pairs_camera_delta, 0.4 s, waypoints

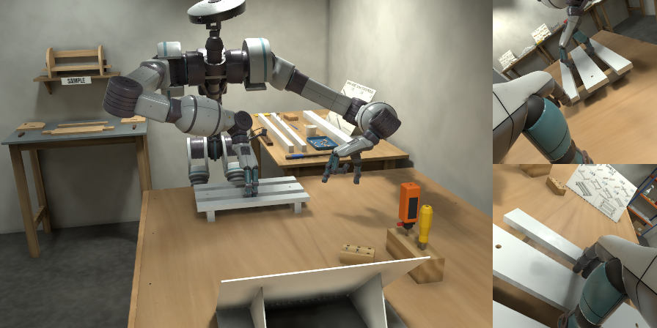R 13 93 1753, 2 95 31, 14 30 -94, 80, tips 22 7 153, 30 108 155, 6 108 154. L 345 54 1714, -11 95 29, 98 5 21, 69, tips 21 1 154, 21 -121 155, 8 -54 93. Base. Camera 1496, -3 -95 -31

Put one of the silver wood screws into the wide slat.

R: position x=+0 y=-21 z=-9 rotation rx=+0.1 ry=+0.0 rz=+0.0 grip=+1 thumb thumb_x=+0 thumb_y=+0 thumb_z=+0 index index_x=+0 index_y=+0 index_z=+0 middle middle_x=+0 middle_y=+0 middle_z=+1 | L: position x=-8 y=-14 z=-38 rotation rx=+0.3 ry=-6.4 rz=-2.9 grip=-22 thumb thumb_x=+0 thumb_y=-15 thumb_z=-4 index index_x=+0 index_y=+16 index_z=-1 middle middle_x=+0 middle_y=+0 middle_z=+0 | base forward=+0 left=+0 turn_left=+0.0
